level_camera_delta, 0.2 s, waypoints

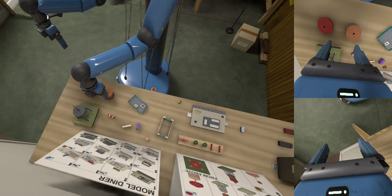R -499 686 600, 0 100 0, 81 0 -58, 94. L -246 723 290, -1 100 -1, 97 0 -26, 70. Base. Camera 808, 0 93 35, 100 0 0

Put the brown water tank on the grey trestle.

R500500500 L528513520500500499500 B500500500
